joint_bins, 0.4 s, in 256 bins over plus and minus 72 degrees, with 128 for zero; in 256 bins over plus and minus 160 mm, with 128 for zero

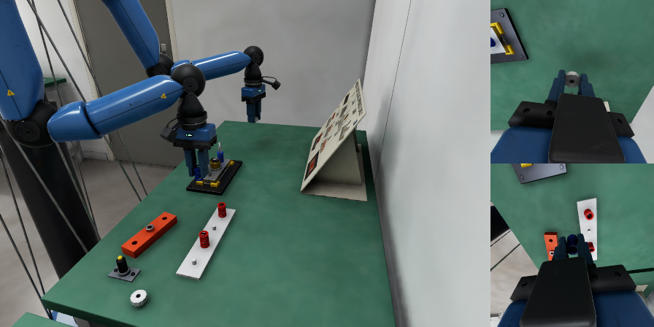R joints -20 -5 111 0 -107 -57, 382 -104 147, 0 0 -100, 98 -22 0, 22. L joints 17 14 86 0 -100 133, 503 348 131, 0 0 -100, 50 87 0, 29. Torso joints 815. Base. Camera 556 -762 512, -7 88 -46, 100 7 -3

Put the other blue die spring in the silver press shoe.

109 136 122 128 126 147 0 128 128 128 128 128 128 0 128 128 128 128
